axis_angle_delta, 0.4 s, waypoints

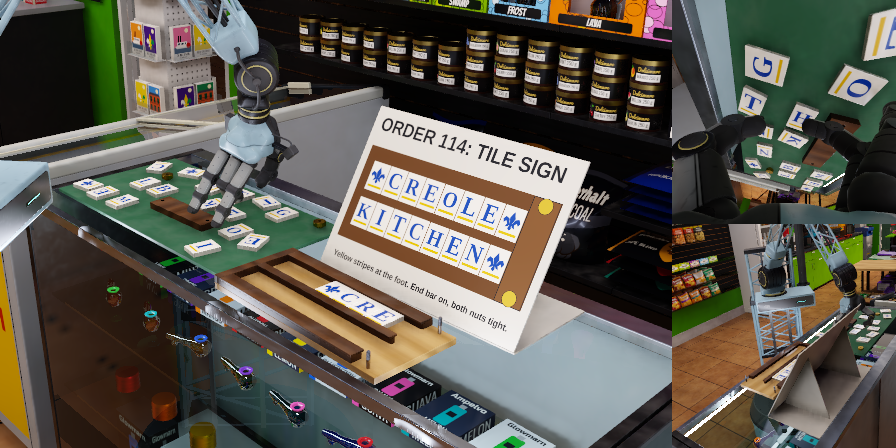R 517 370 60, -12 26 -96, -54 -83 -16, 44, tips 0 -35 158, 30 124 157, 0 33 160, -30 125 157. Camera 817 -1238 678, -7 92 -39, 100 8 1

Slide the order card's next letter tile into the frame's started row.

position: -0.1 0.0 -1.2; rotation: -0.76 0.64 -0.09 0.1; gripper: 4.5; thumb: 0.0 0.0 0.0; index: 0.0 -0.1 0.1; middle: 0.0 0.0 0.0; ring: 0.0 0.0 0.0
